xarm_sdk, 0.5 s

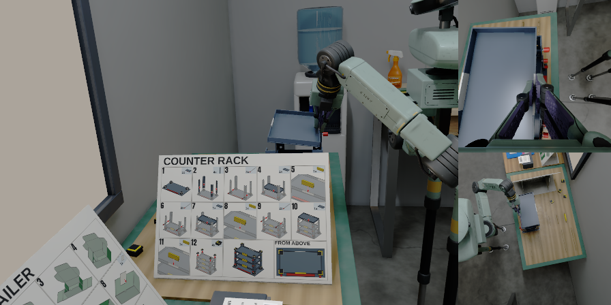R 498 92 273, 15 -52 -84, -99 -3 -16, 3. Base. Camera 509 1315 627, 20 -92 -33, -98 -19 -7
arm.set_servo_cartesian([498.2, 91.6, 272.9, -169.3, -31.3, -93.8])
arm.set_gripper_position(21)
base.move(0.0, 0.0, 0.0)

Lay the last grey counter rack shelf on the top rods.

arm.set_servo_cartesian([497.8, 94.3, 264.0, -168.0, -31.0, -94.5])
arm.set_gripper_position(0)
base.move(-0.2, 0.1, 0.0)
